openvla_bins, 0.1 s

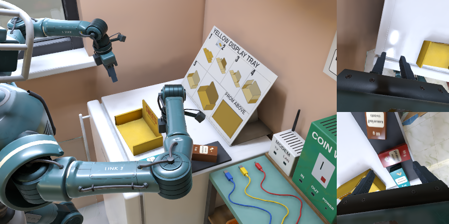R 12 113 1142, -1 78 63, 16 62 -77, 98. L -220 -142 1380, 16 72 67, 43 56 -70, 35. Base. Camera 893, 1 -78 -63

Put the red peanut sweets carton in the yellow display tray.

130 128 128 128 124 125 228 128 128 128 128 128 128 82 128 128 128
